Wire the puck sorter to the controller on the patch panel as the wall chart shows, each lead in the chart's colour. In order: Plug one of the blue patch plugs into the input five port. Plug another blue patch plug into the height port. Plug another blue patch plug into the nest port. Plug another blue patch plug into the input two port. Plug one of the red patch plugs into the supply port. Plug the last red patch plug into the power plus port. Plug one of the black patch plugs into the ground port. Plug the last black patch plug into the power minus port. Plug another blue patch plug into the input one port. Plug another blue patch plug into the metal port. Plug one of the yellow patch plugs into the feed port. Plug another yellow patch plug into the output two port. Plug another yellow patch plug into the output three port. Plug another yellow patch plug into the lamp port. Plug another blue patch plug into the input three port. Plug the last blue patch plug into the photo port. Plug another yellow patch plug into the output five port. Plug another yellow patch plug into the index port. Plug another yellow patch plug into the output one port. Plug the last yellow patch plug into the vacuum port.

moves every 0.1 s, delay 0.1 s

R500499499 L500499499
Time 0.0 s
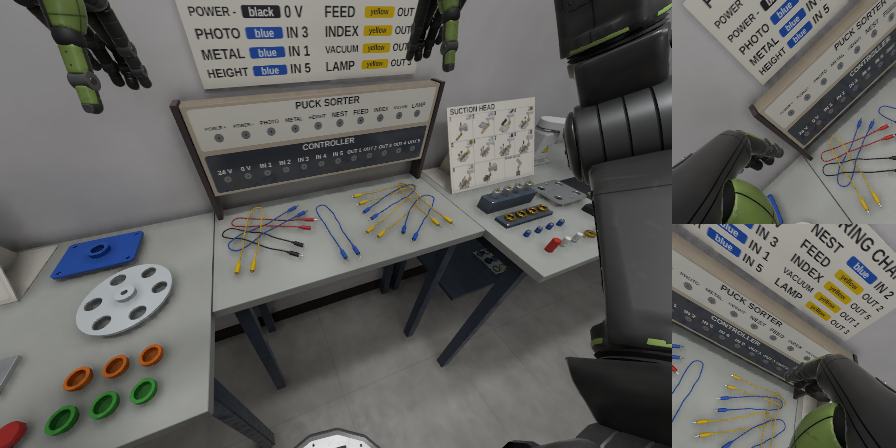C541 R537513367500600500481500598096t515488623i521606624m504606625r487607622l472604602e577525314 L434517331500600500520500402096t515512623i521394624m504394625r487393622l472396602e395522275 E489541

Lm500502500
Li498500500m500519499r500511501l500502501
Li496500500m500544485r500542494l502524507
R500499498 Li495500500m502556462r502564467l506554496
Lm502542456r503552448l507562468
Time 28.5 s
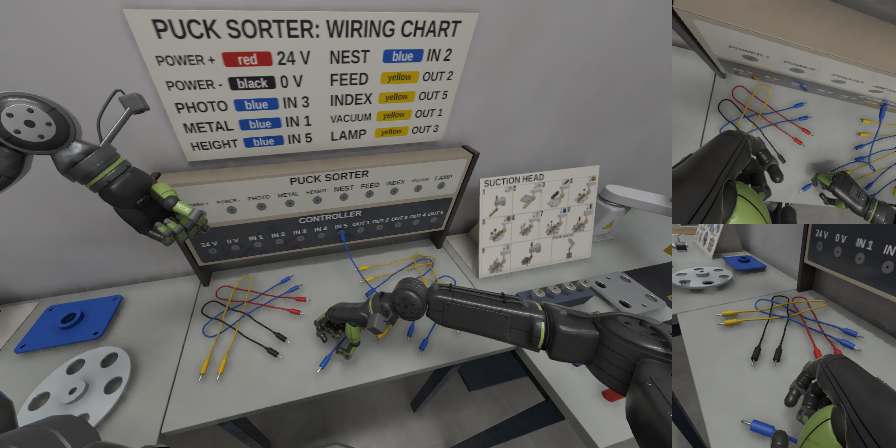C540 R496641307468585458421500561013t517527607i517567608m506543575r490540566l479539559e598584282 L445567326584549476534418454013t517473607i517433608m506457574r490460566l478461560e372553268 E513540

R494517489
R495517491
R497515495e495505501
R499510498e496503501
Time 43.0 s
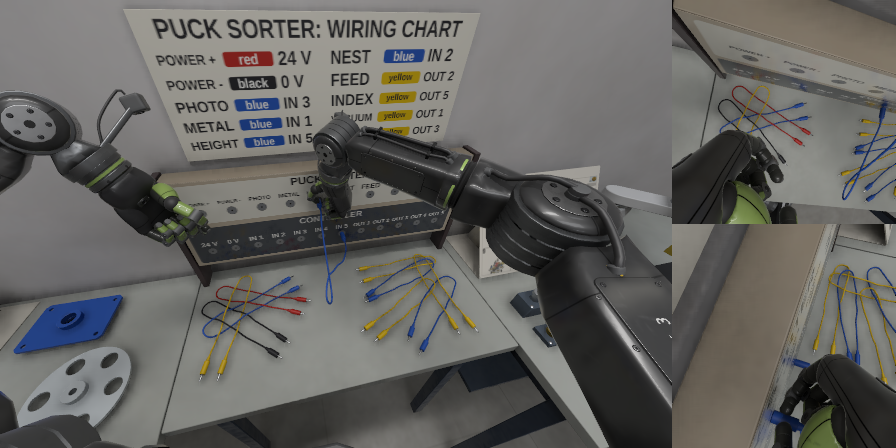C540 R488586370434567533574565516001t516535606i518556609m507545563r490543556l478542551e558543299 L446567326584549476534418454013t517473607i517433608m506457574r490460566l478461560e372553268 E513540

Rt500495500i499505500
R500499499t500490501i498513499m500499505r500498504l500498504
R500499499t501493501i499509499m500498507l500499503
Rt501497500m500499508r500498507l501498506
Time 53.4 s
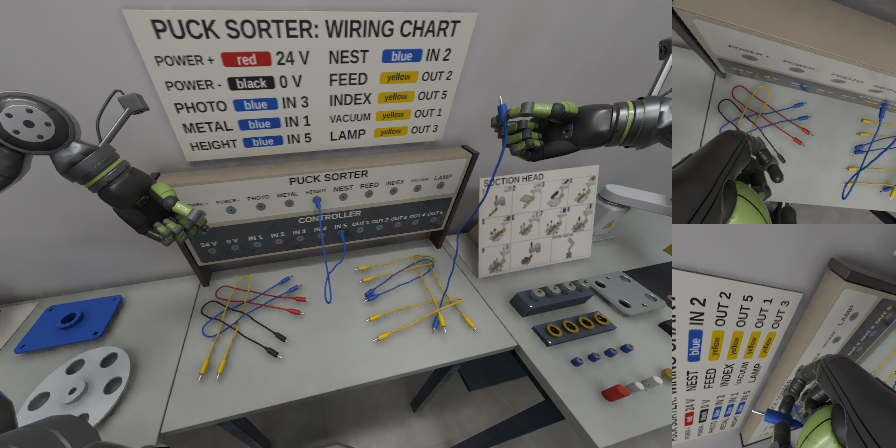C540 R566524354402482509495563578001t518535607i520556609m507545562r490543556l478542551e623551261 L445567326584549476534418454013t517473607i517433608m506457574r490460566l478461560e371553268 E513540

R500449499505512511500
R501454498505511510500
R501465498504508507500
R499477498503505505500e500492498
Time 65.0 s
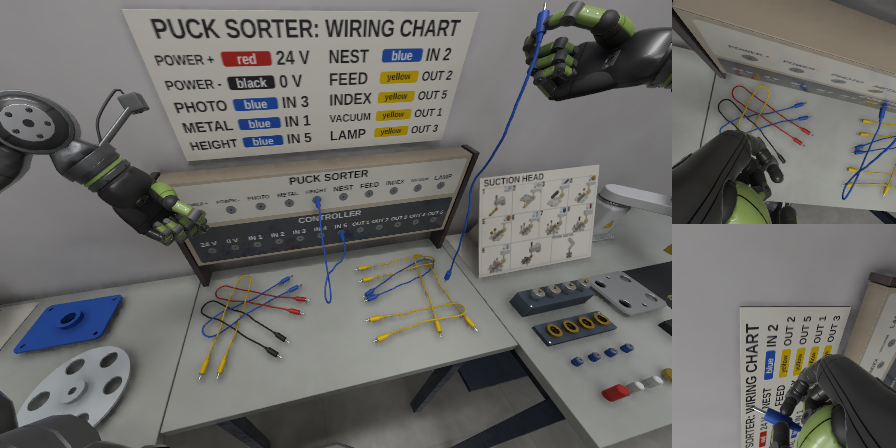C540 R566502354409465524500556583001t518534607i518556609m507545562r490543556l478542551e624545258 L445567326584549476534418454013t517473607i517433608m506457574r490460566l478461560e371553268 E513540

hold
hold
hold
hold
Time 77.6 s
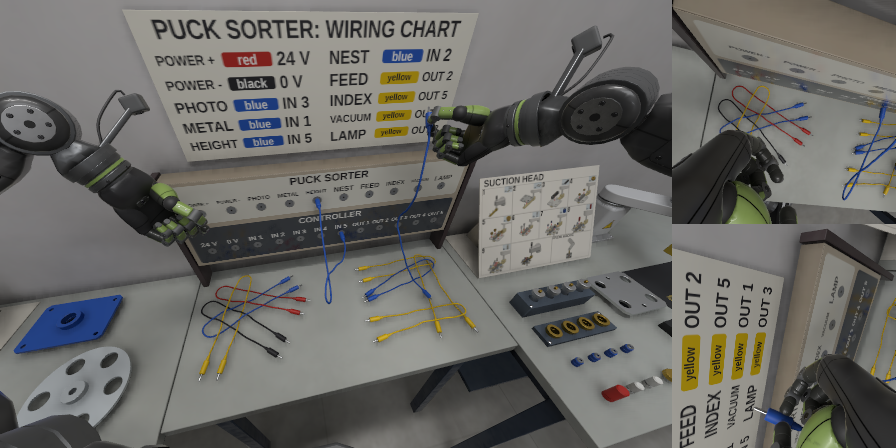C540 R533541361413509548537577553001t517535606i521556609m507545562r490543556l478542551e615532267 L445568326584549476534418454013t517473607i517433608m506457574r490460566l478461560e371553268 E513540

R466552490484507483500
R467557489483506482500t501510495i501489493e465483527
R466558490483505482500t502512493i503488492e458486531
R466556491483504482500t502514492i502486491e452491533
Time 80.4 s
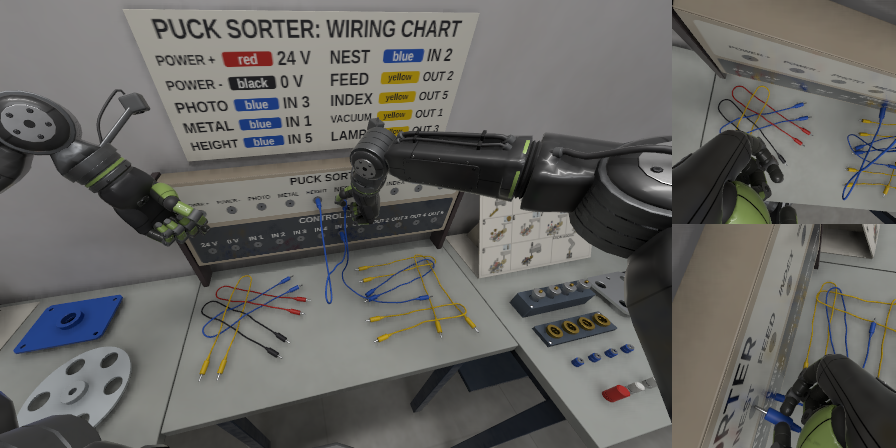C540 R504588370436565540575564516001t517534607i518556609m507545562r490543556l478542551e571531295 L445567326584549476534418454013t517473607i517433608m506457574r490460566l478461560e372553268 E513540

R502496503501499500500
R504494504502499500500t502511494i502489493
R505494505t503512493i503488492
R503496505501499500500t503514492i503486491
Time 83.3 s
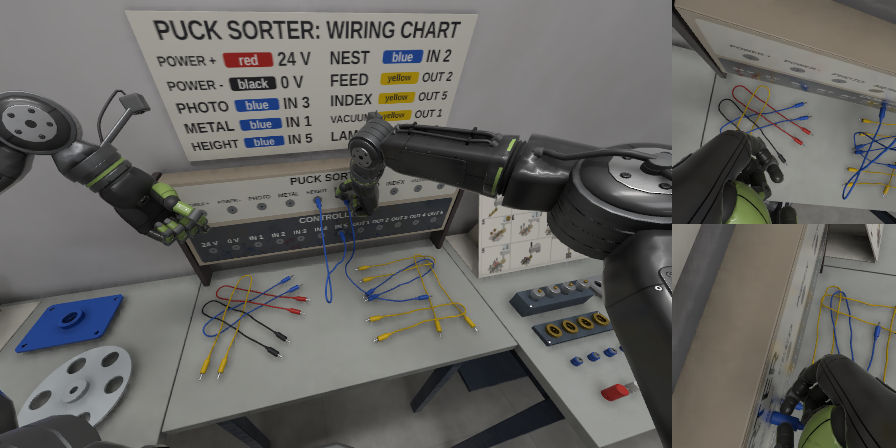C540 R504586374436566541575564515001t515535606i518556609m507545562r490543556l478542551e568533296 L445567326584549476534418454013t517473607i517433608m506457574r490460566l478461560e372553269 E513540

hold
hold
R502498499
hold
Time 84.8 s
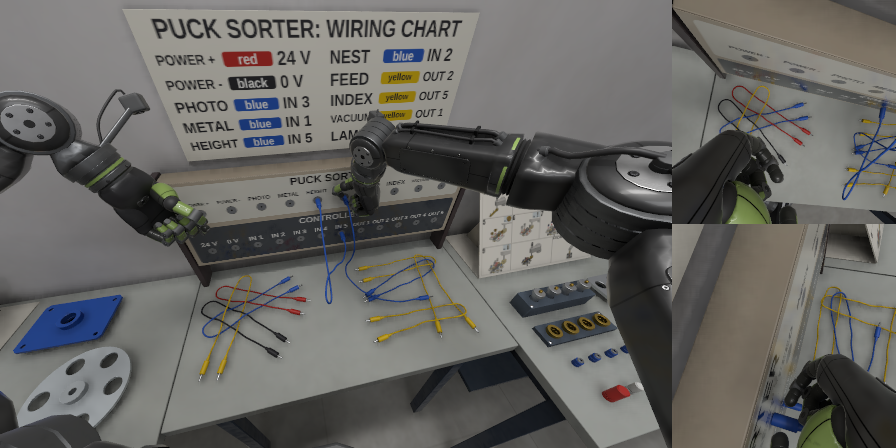C540 R504586374436565541575564515014t517526607i517568608m507543570r490541561l478540556e569532296 L445567326584549476534418454013t517473607i517433608m506457574r490460566l478461560e372553268 E513540

R505495495t500498500i500501500r500500502l500500502e502494498
R509490489500500499500t500498500r500500502
R514485481500500497500t500497500i500502500r500500502
R521482472501499497500l501500501
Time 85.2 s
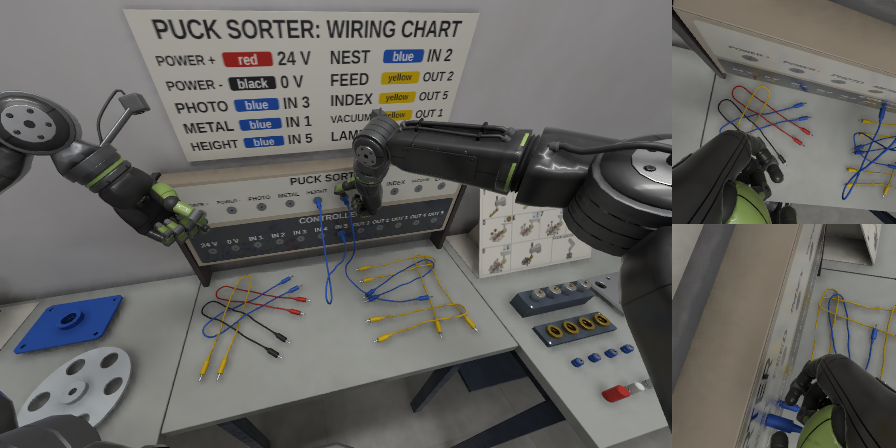C540 R507583371437566541576563515016t517525606i517569608m507543574r490541564l478539558e573528293 L445568326584549476534418454013t517473607i517433608m506457574r490460566l478461560e372553268 E513540

R526481465501498498500t500499500r500499501
R535484460500495501500e545486475
R543487457498493505500t500501500i500499500e556494468
R550491456497491509500e565507461
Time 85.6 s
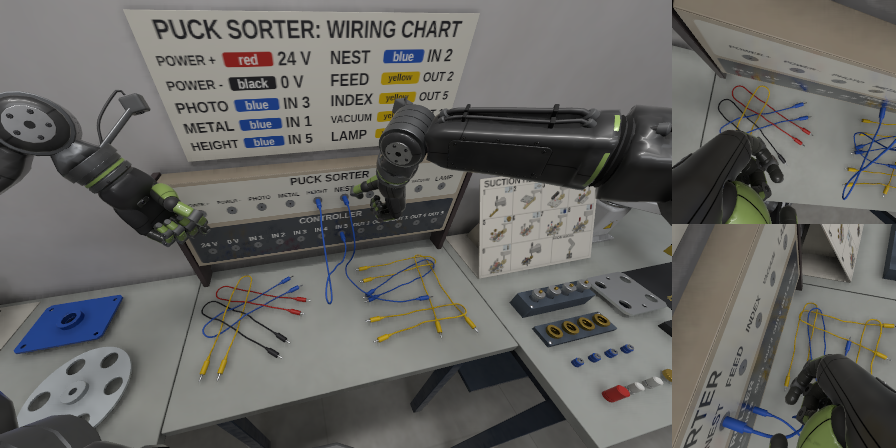C540 R520576357436566539576562519018t517524606i517570608m507543574r490540566l479540559e593522283 L445568326584549476534418454013t517473607i517433608m506457574r490460566l478461560e372553268 E513540

R553493455497491510500e566515454
R554494453497492509500t500503499i500497498e559519449
R552493452497493508500t499500500i500499500e551520445
R551493453497494506500t500502499i500497499e542519443
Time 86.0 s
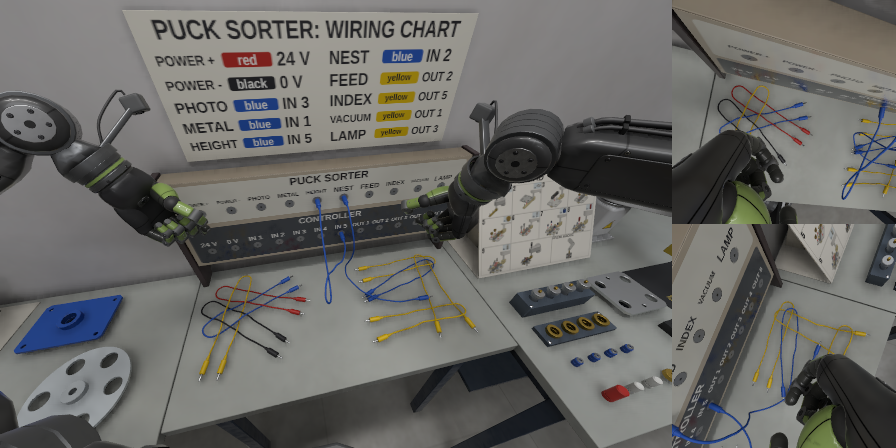C540 R541573337424558529564573524015t517525606i517568607m507543574r490540566l479540559e618529261 L445567326584549476534418454013t517473607i517433608m506457574r490460566l478461560e371553268 E513540

R550493454498495504500t500499501i500500501
R550494454498496504500t501501500
R551495455498497504500t500499500
R553495455498497503500t500501500
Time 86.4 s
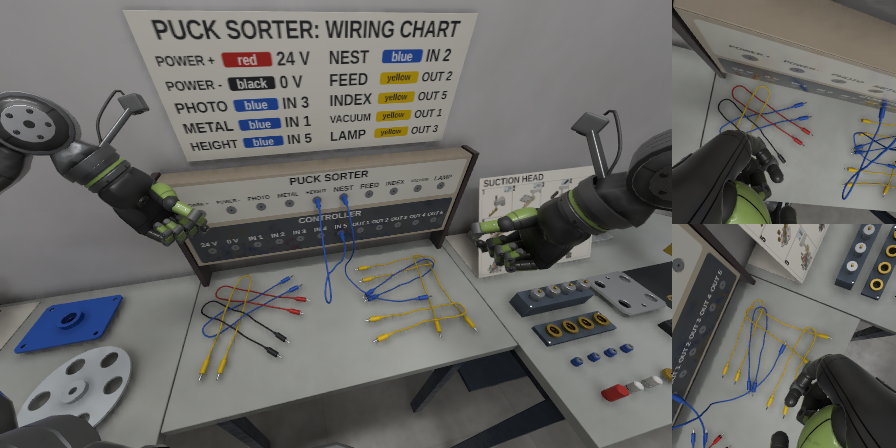C540 R562570318418553522558577526014t517526606i517567608m507543574r490540566l479540559e631539236 L445567326584549476534418454013t517473607i517433608m506457574r490460566l478461560e371553269 E513540

R553495454498496503500
R549495457498496503500
R544494462498497503500
R532495471498497502500
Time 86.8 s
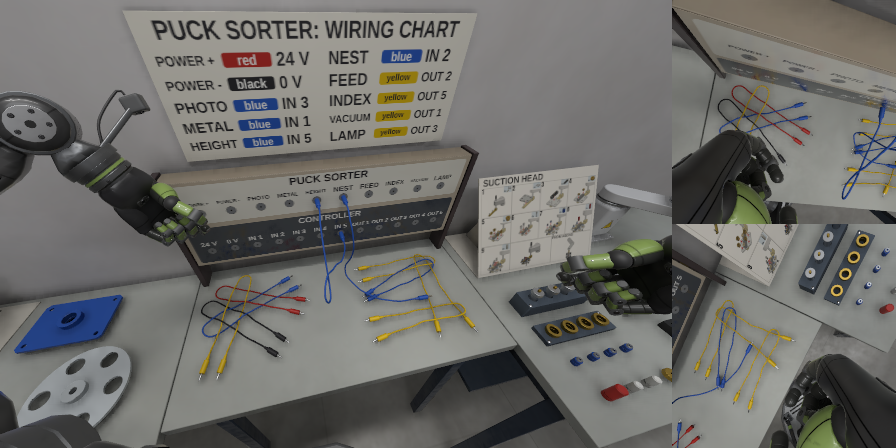C540 R583569300415550518553581526014t517526606i517567608m507543574r490540566l479540559e633551214 L445567326584549476534418454013t517473607i517433608m506457574r490460566l478461560e371553269 E513540

R520497481499498501500
R510498491
hold
hold
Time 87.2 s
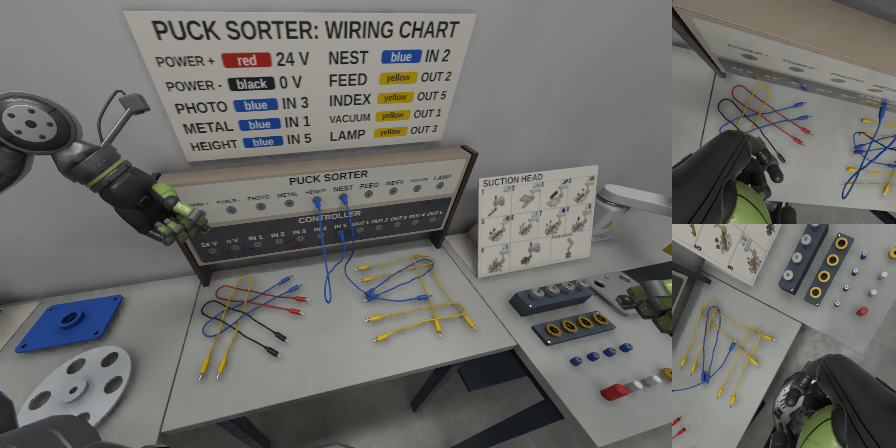C540 R591568293414549516551582527014t517527606i517567608m507543574r490540566l479540559e632553209 L445567326584549476534418454013t517473607i517433608m506457574r490460566l478461560e371553269 E513540

hold
hold
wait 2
R499500499
hold
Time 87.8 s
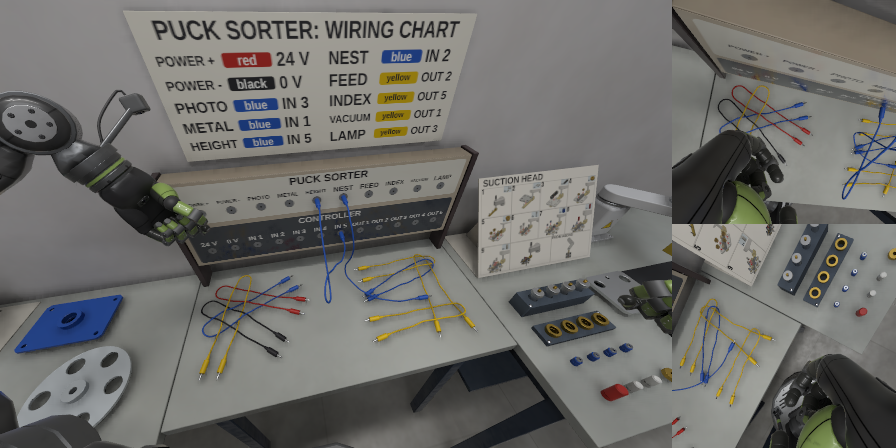C540 R590568293414549515551582526014t517527606i517567608m507543574r490540566l479540559e632553209 L445567326584549476534418454013t517473607i517433608m506457574r490460566l478461560e371553269 E513540

hold
hold
B501497500
B502489500
B504477499
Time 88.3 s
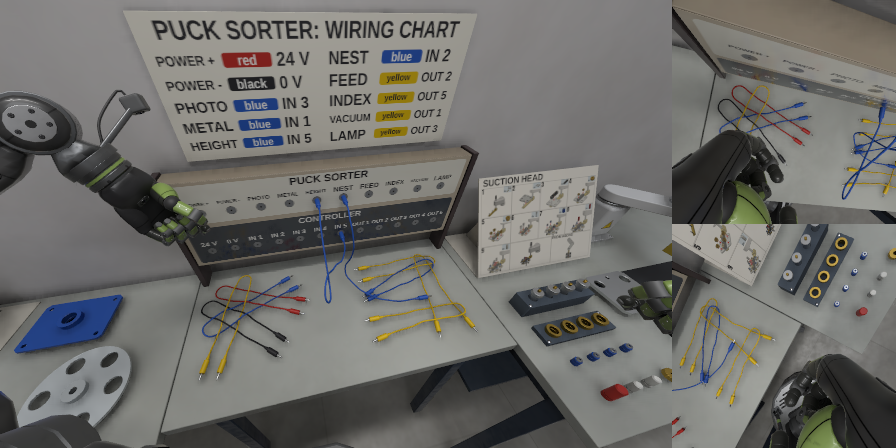C540 R590567293414549516552581526014t517527606i517567608m507543574r490540566l479540559e634553209 L445567326584549476534418454013t517473607i517433608m506457574r490460566l478461560e373553269 E513540

R505500499500500501500 B505466499
B507456498
B509448498
B510443498
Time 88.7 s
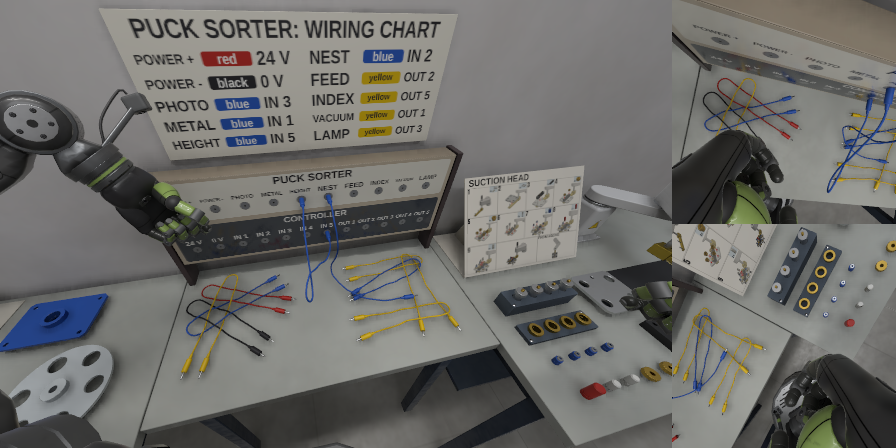C540 R592567293414549516551582526014t517527606i517567608m507543574r490540566l479540559e637553209 L446567326584549476534418454013t517473607i517433608m506457574r490460566l478461560e376553269 E513540

B510441499
B509442499
B509445498
B508452498
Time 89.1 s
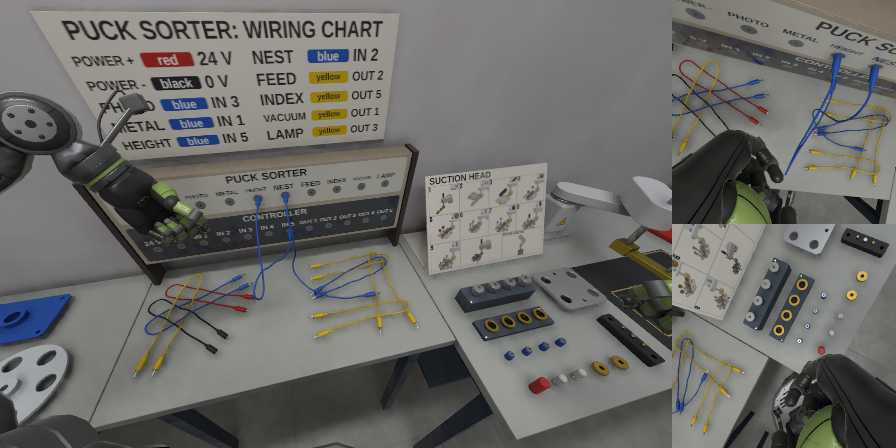C540 R590568293414549515551582526014t517527606i517567608m507543574r490540566l479540559e635553209 L445567326584549476535418454013t517473607i517433608m506457574r490460566l478461560e373553269 E513540

B507460499
B505471499
B503482499
hold
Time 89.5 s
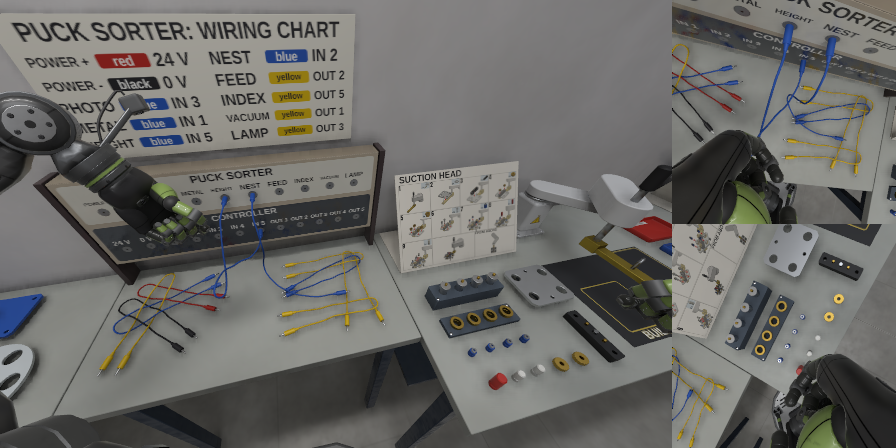C540 R589568293414548515551582526014t517527606i517567608m507543574r490540566l479540559e631553210 L444567326584549476535418454013t517473607i517433608m506457574r490460566l478461560e369553269 E513540

R495498499
hold
hold
hold
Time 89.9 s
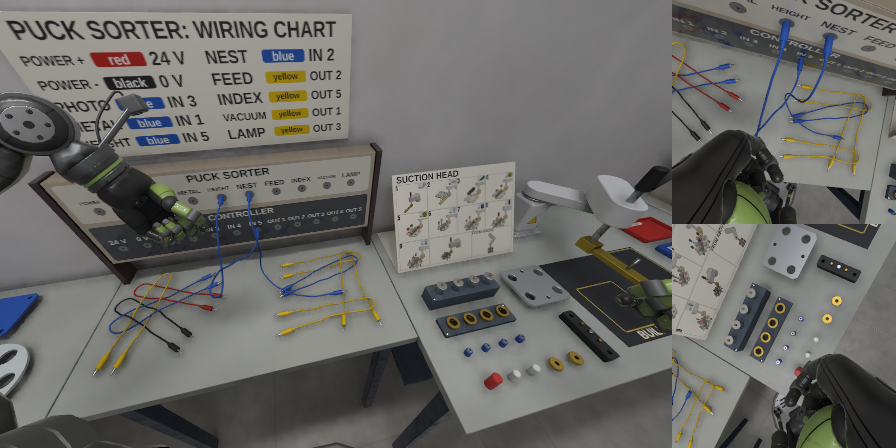C540 R590567293414549515551582527014t517527606i517567608m507543574r490540566l479540559e633553209 L445568326584548476534418454013t517473607i517433608m506457574r490460566l478461560e372553269 E513540

hold
hold
hold
hold
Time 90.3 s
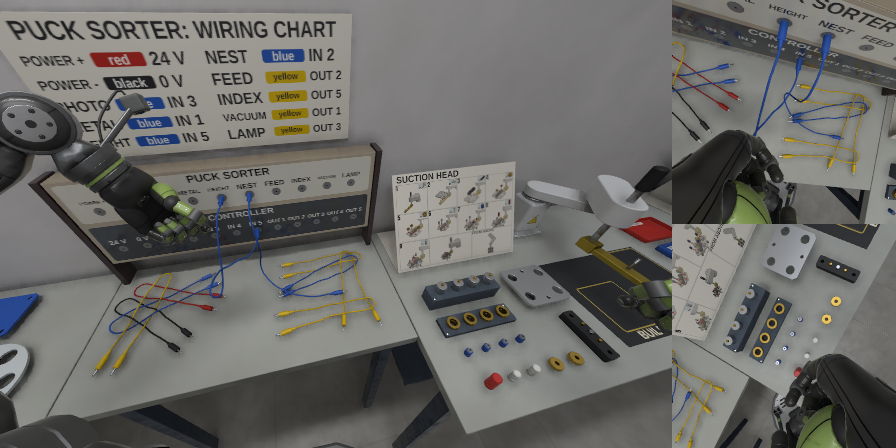C540 R590568293414549515551582526014t517527606i517567608m507543574r490540566l479540559e632553209 L445567326584549476534418454013t517473607i517433608m506457574r490460566l478461560e371553269 E513540

hold
E512497
E537492
E566486
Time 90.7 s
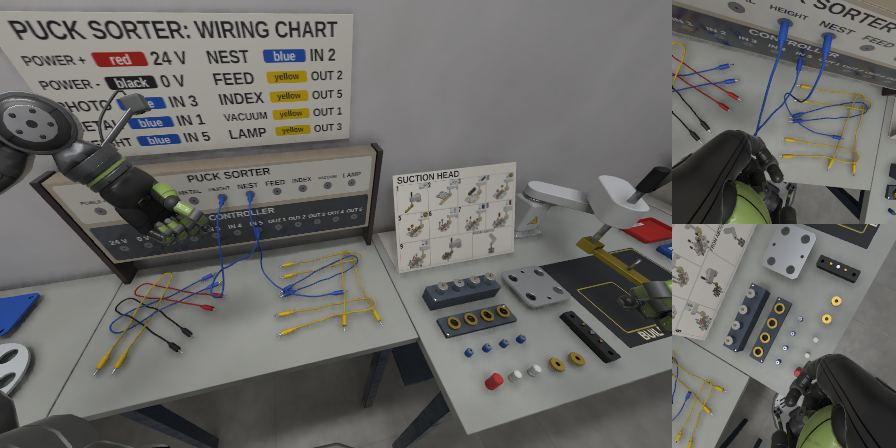C540 R592568291414549517552582525014t517527606i517567608m507543574r490540566l479540559e632553206 L447567328583549474533418453013t517473607i517433608m506457574r490460566l478461560e372553272 E514540

E583482
E578483
E553488
hold
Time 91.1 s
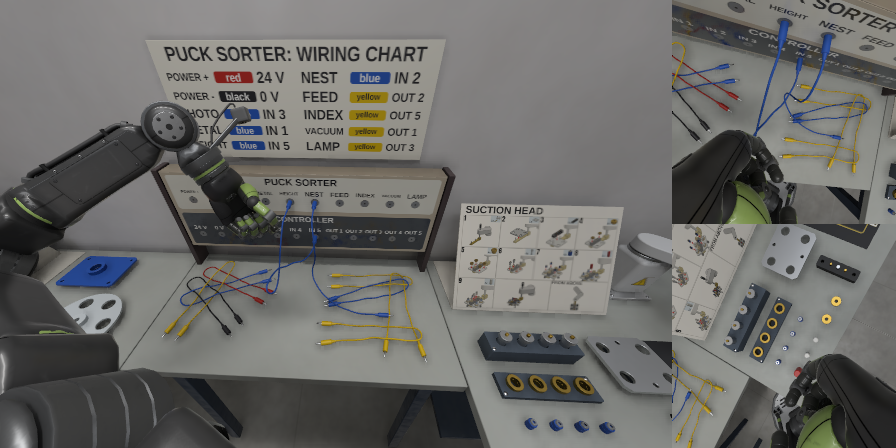C536 R606569259424549543557582508014t517527606i517567608m507543574r490540566l479540559e618555166 L480569338571549450517418445013t517473607i517433608m506457574r490460566l478461560e392555309 E533536

hold
hold
hold
hold
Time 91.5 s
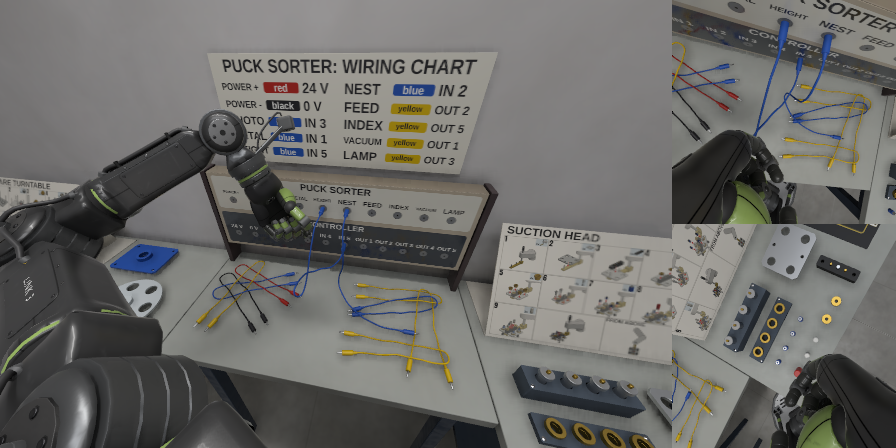C535 R608569252427549548557582504014t517527606i517567608m507543574r490540566l479540559e614555158 L487569339568549445514418444013t517473607i517433608m506457574r490460566l478461560e397555315 E536535

hold
L508501499504502501500
L519504498510505502500
L534507498518508503500
L546510499524511504500
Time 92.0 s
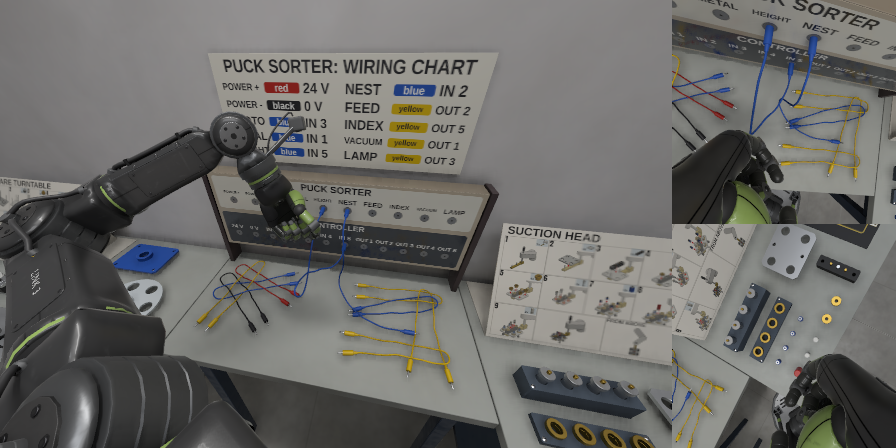C535 R608569252427549548557582504014t517527606i517567608m507543574r490540566l479540559e614555158 L495572339563558448512427432013t517473607i517433608m506457574r490460566l478461560e401552319 E536535

L552518499527512503500
L551528499527512502500
L543539498523510500500
L536549498519508499500e527501518
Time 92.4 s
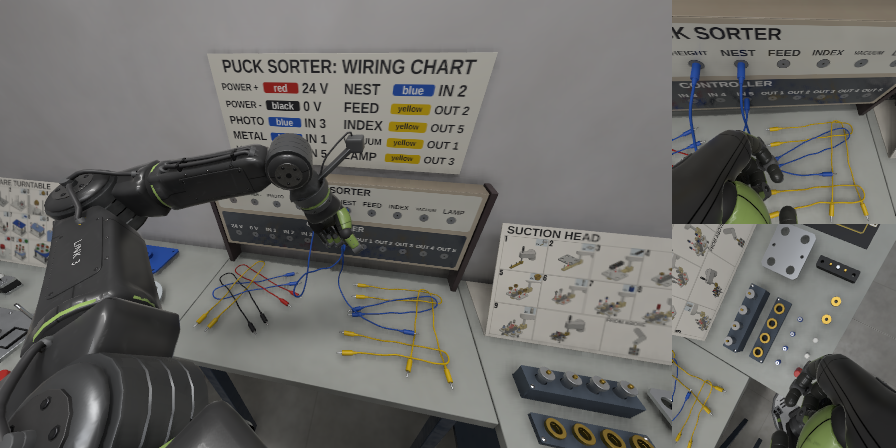C535 R608570252427549548557582504014t517527606i517567608m507543574r490540566l479540559e614555159 L515584340552577464500457410013t517473607i517433608m506457574r490460566l478461560e413546329 E536535

L530557499516507499500e527504517
L527561500515507498500
L525562501515506498500
L524562501514506498500
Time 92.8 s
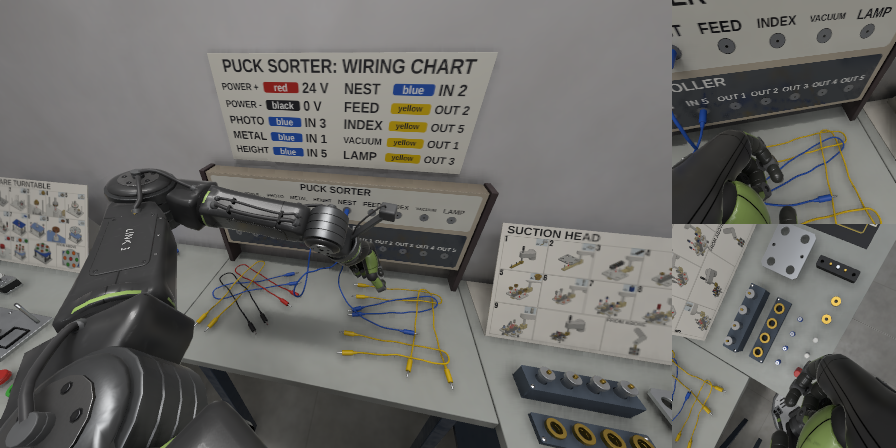C535 R608569252427549548557582504014t517527606i517567608m507543574r490540566l479540559e614555159 L528609341550583476489479403013t517473607i517433608m506457574r490460566l478461560e426551337 E536535

L524561500513506497500
L523558498513505497500e535533511
L519551498511504498500
L515541498508503498500
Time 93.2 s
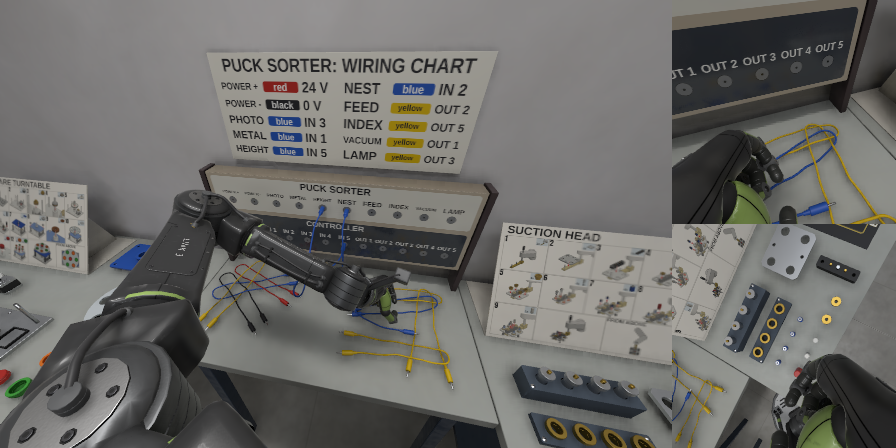C535 R608569252427549548557582504014t517527606i517567608m507543574r490540566l479540559e614555158 L538633340551585486480496402013t517473607i517433608m506457574r490460566l478461560e440564342 E536535

L509527499
L505516499
hold
hold
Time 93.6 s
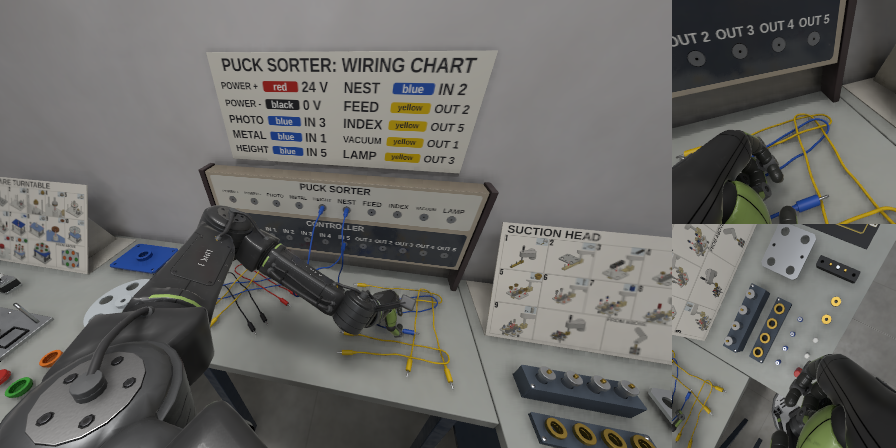C535 R608569252427549548557582504014t517527606i517567608m507543574r490540566l479540559e614555158 L541642340552585489479500402013t517473607i517433608m506457574r490460566l478461560e444571342 E536535

L499499500
hold
L499500500
L502503500
L506508498
L510513497500501500500e515507500
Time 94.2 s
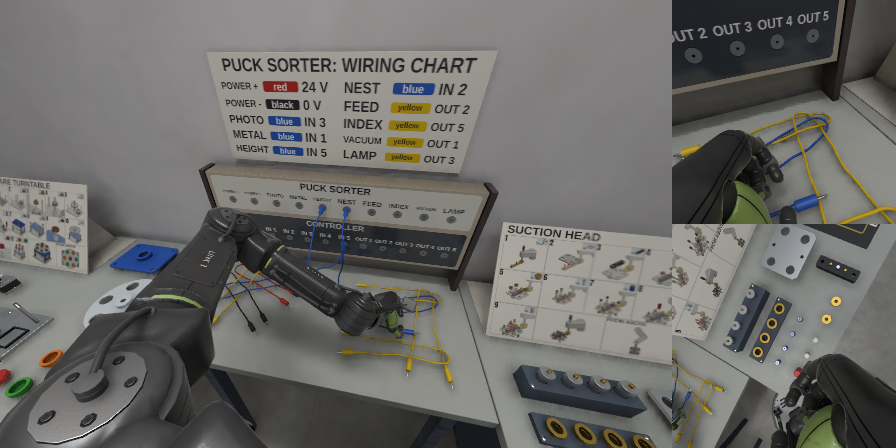C535 R608569252427549548557582504014t517527606i517567608m507543574r490540566l479540559e614555159 L543644340552585489479500402013t517473607i517433608m506457574r490460566l478461560e446572342 E536535

L512516496e517509500
L509515497501501499500e514510499
L504514498
L501509499500500500500
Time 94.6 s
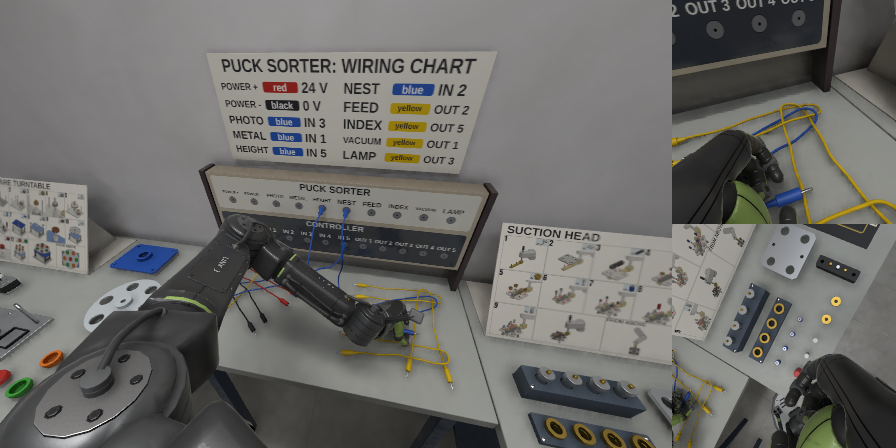C535 R608569252427549548557582504014t517527606i517567608m507543574r490540566l479540559e614555158 L547651339552585489478500402013t517473607i517433608m506457574r490460566l478461560e451576341 E536535

L499506499
hold
L499500500
L499500500t500495500i500505500
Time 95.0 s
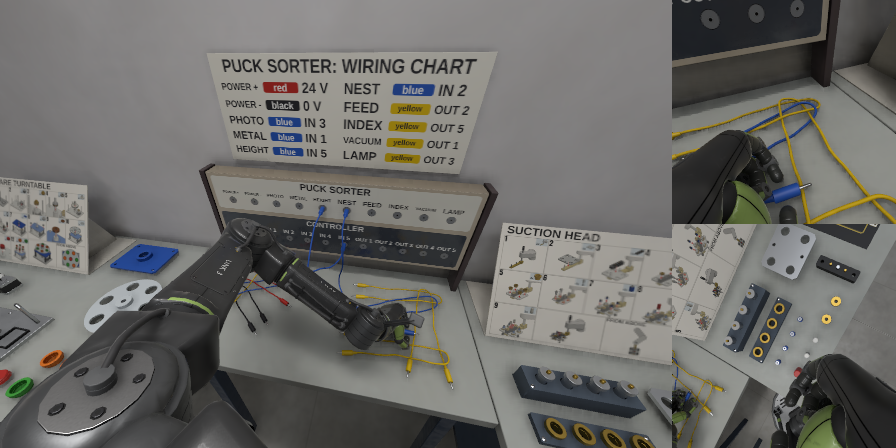C535 R608569252427549548557582504014t517527606i517567608m507543574r490540566l479540559e614555158 L547653339551585488478500402013t517473607i517433608m506457574r490460566l478461560e452577341 E536535

hold
hold
Li501505500
Li501505500
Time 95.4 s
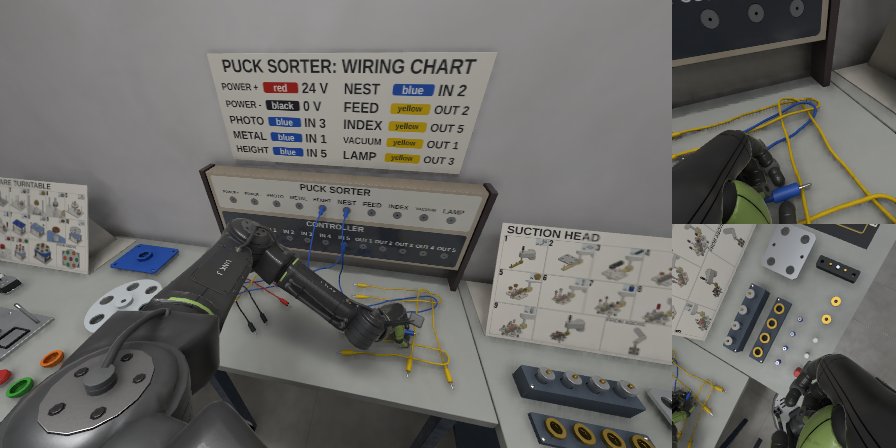C535 R608569252427549548557582504014t517527606i517567608m507543574r490540566l479540559e614555159 L547653339551585488478500402007t518469607i518438608m506457574r490460566l478461560e452577341 E536535

Lt500498500i501505500
Lt500497500i500505500
Lt500496500i500505500
Lt500500499i500501499
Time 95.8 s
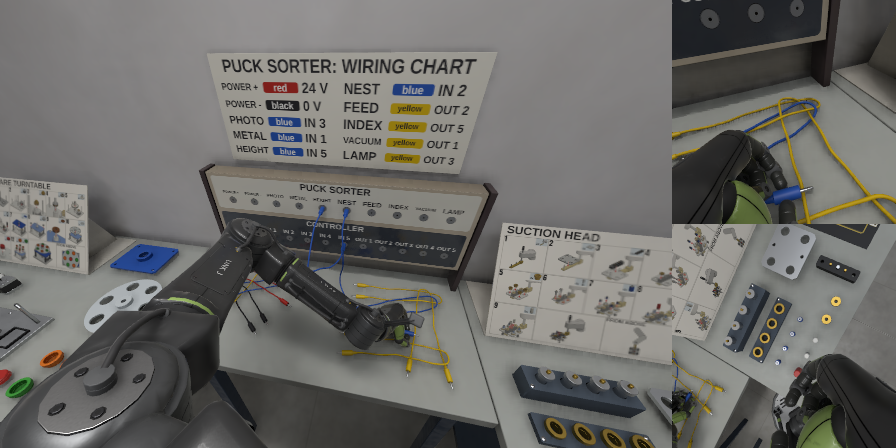C535 R608569252427549548557582504014t517527606i517567608m507543574r490540566l479540559e614555159 L547653339551585488478500402002t518467607i518443609m506457574r490460566l478461560e452577341 E536535

Lt500493496i501507496m500500499r500500498l501500499
Lt501486492i503513492m500500497r500500497l501500497
L499498499t501484491i503515491
L499496499t501489495i502510495m500500497r500500497l501500497
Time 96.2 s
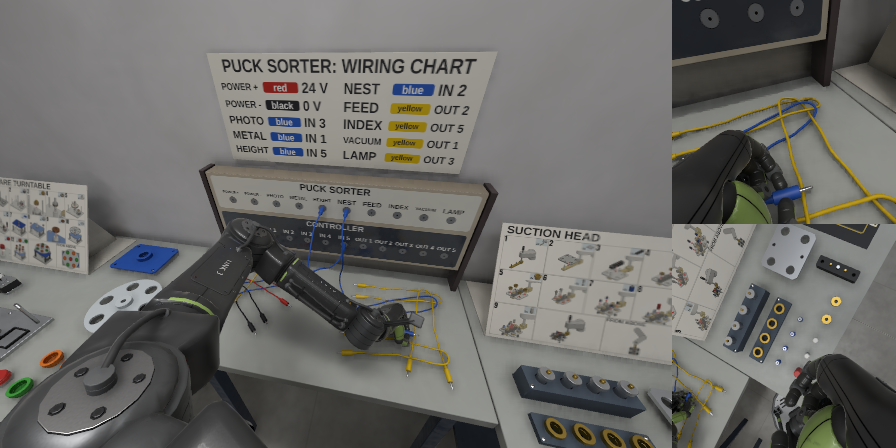C535 R608569252427549548557582504014t517527606i517567608m507543574r490540566l479540559e614555158 L547653339551585488478500402000t518466606i519445607m506457572r490460564l479461557e452577341 E536535

L499493500t500492496i501508496m500500497r500500497l501500497
L500489500m500500497
L499485500m500500497r500500497l500500498
L498483500m500500497l500500498
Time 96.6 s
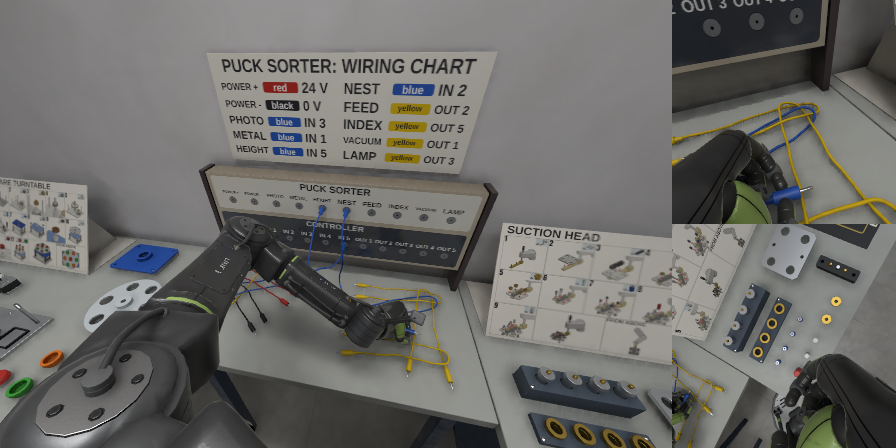C535 R608569252427549548557582504014t517527606i517567608m507543574r490540566l479540559e614555158 L547649339551585488478500402000t518466606i519444608m506456568r490460561l479461554e451575342 E536535

L498488500
L499495500m500500497r500499497l500499498
hold
hold
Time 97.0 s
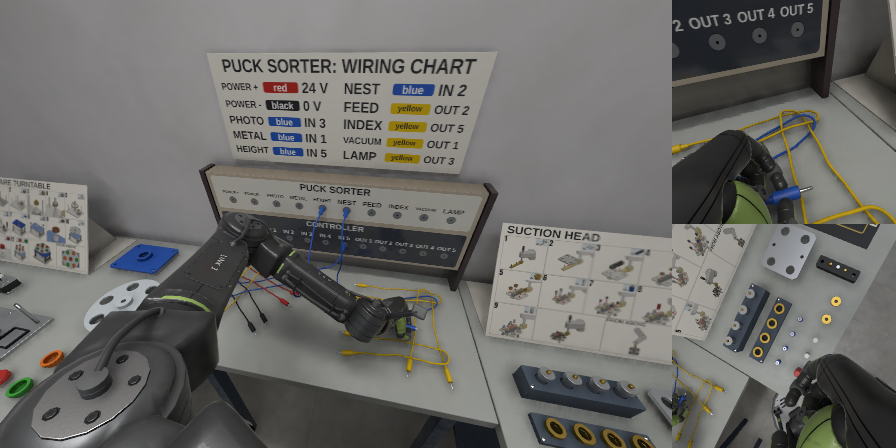C535 R608569252427549548557582504014t517527606i517567608m507543574r490540566l479540559e614555158 L547646339551585488478500402000t518466606i519444608m506456565r490459557l479460552e451574342 E536535

Lm500499498r499499499l500499499
hold
L498495499
L497489497499499500500r500498499l500499500e500493501
L493481493495494500500e497488502
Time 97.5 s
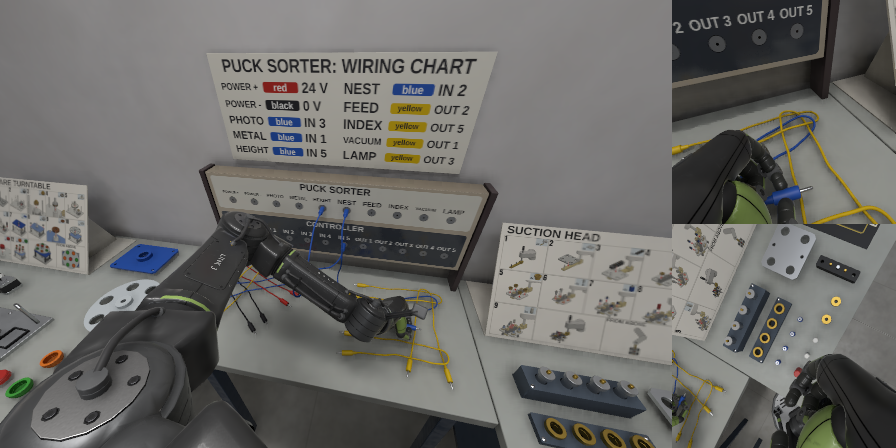C535 R608569252427549548557582504014t517527606i517567608m507543574r490540566l479540559e614555158 L547644338551585488479499402001t518466606i519444608m506455563r490458556l478459551e450573342 E536535

L486473486490486501500e496486502
L475470480485480501500e490486501
L465472476480475501500t501490495i502510495e483490499
L454477481479473499500t501488494i502511494e468491496
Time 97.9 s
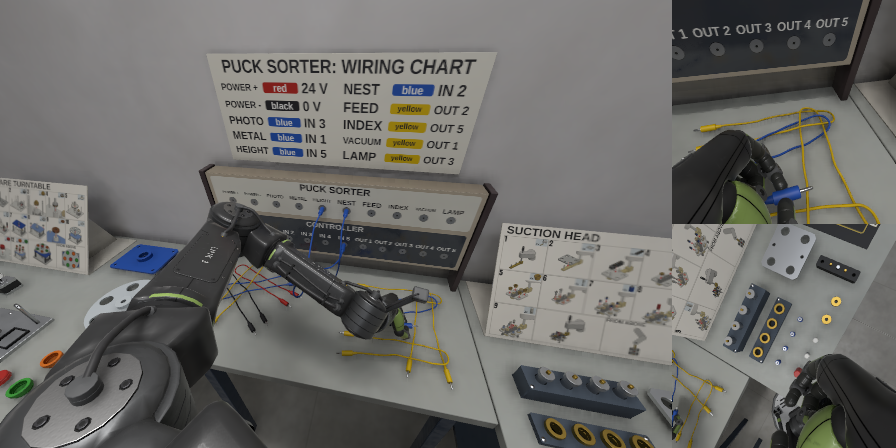C535 R608570252427549548557582504014t517527606i517567608m507543574r490540566l479540559e613555158 L537632331555583485506479402001t518466606i519445608m506455563r490457556l478458551e445567342 E536535

L444482492480474497500t502486493i503513493
L437487503482476496500t502485491i502514491
L432489509484478495500t502483490i501516490
L432489512485479493500t502482489i503516489
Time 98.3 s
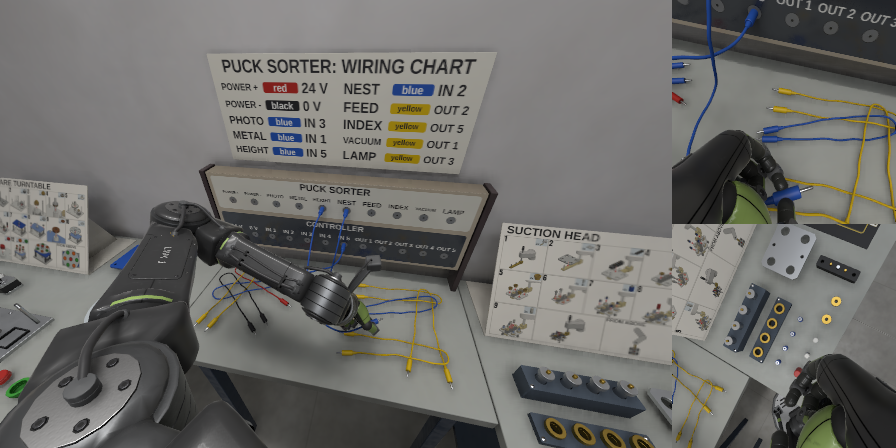C535 R608569252427549548557582504014t517527606i517567608m507543574r490540566l479540559e614555158 L513626330565575486536454419001t518466606i519445608m506455563r490457556l478458551e419564334 E536535

L433489512486480492500t502484491i503514491m500499500
L434489511487480491500t502486492i502513492
L434489511487479491500t501489495i502510495m500499499r500500499l500500499
L435491513488479490500t501491496i502508496e455491423
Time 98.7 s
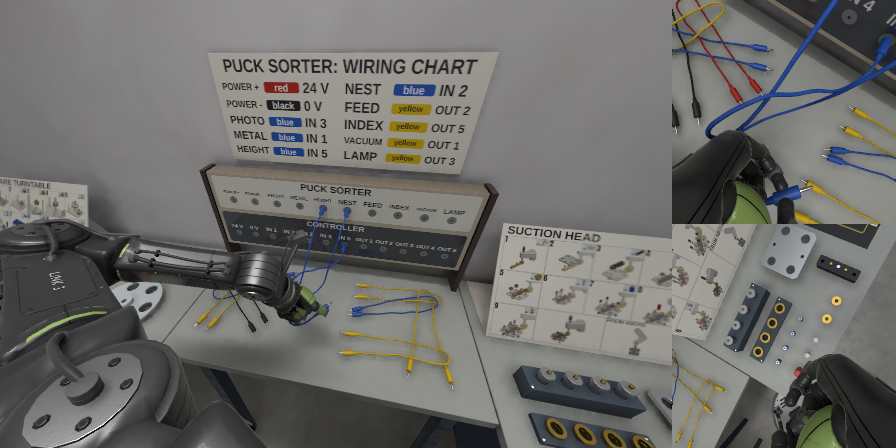C535 R608569252427549548557582504014t517527606i517567608m507543574r490540566l479540559e614555159 L485621336577564494550434444001t518466607i520445608m506455563r490457556l478458551e390557305 E536535

L437492518489479488500i500509495e469496427
L446493527490479487500e482499447
L460494540491478486500
L475497552492477485500t502488494i502510494m500501501r500500501l501500501
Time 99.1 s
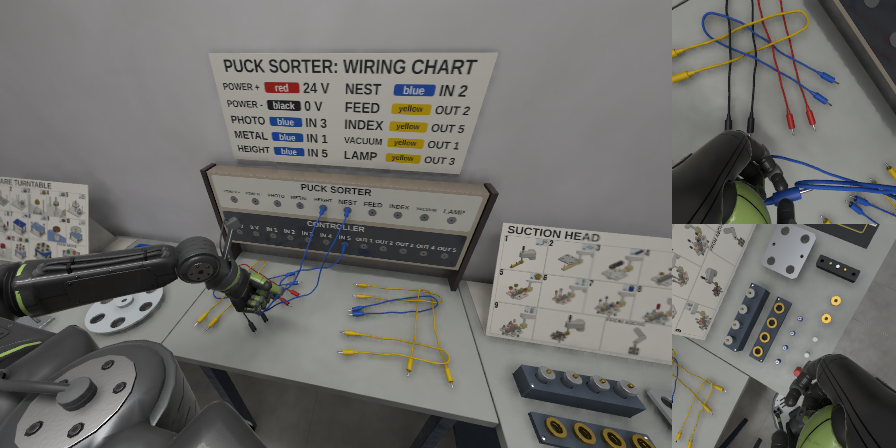C535 R608569252427549548557582505014t517527606i517567608m507543574r490540566l479540559e615555159 L463617348587548512549418471002t517466607i519445608m506454562r490457555l478458550e381556284 E536535

L487499561493477484500t502486493i503512493
L495501561494480486500t502485492i503514492
L500502555496484489500t502483490i503515490
L504502546498489493500t503482489i504517489
